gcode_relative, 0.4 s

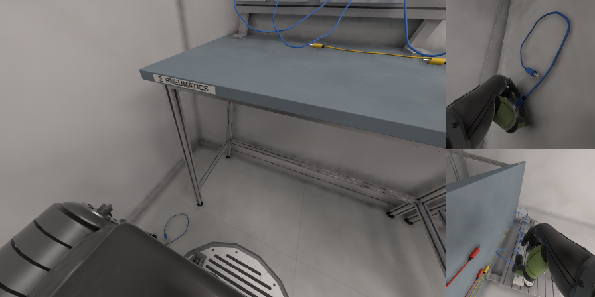R 473 -270 972, 91 7 -42, -4 100 8, 11, tips 17 29 106, 17 65 108, 6 43 74, -10 40 66, -21 39 59. L 88 469 -2, -17 25 -95, -83 -56 0, 13, tips 17 -27 107, 17 -67 107, 6 -43 74, -10 -41 66, -21 -39 60. Base. Head 26 46. Camera 91 35 976, 63 30 -72, 43 -90 0

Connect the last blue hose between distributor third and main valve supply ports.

T2 G91 G1 X0.0 Y0.0 Z0.0 A0.0 B0.0 C0.0 S5.9
T2 M100 (thumb) -0.3 -5.2 0.4
T2 M100 (index) 0.5 5.1 0.7
